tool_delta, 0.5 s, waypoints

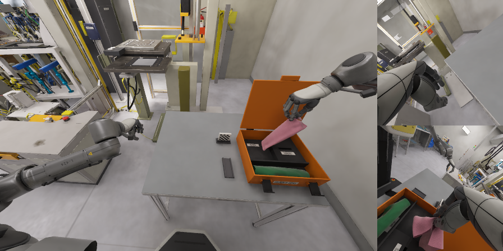R 451 360 419, 0 100 0, -100 0 6, 0, tips 16 38 134, 24 52 135, 6 52 135, -11 51 132. L -271 511 451, 2 98 17, -13 18 -98, 27, tips 15 -29 134, 25 -72 135, 6 -72 135, -11 -72 132. Base. Camera 1449, 0 70 71, 100 0 0

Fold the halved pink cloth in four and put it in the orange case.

R512504491t502518494i498490496m500495497r500500500 L500500500500500500501t500500500i500500500m500500500r500501500 B500500500
